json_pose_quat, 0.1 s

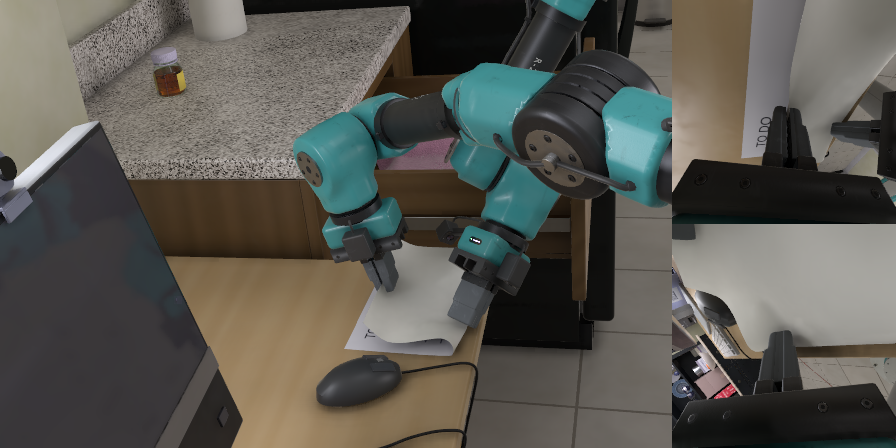R 627 -73 768, 29 66 -69, -28 -64 -72, 0. L 743 -94 793, -26 -4 -96, -95 -17 26, 2. Camera 273 873 1452, 43 -77 -47, -90 -42 -13
{"right": {"position": [0.627, -0.073, 0.768], "rotation": [0.383, -0.901, 0.188, -0.079], "gripper": 0.000}, "left": {"position": [0.743, -0.094, 0.793], "rotation": [0.099, 0.761, -0.635, -0.088], "gripper": 0.002}}

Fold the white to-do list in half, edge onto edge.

{"right": {"position": [0.627, -0.073, 0.763]}, "left": {"rotation": [0.099, 0.761, -0.635, -0.087], "gripper": 0.000}}
